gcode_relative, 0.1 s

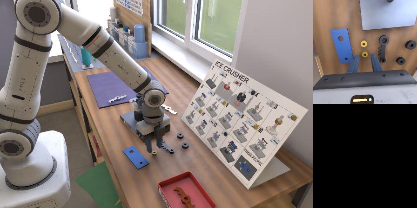R 485 -81 39, 1 0 -100, 97 25 1, 33. Camera 266 -694 643, 29 79 -54, 94 -35 0

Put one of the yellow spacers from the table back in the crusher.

G91 G1 X0.4 Y-0.1 Z-6.3
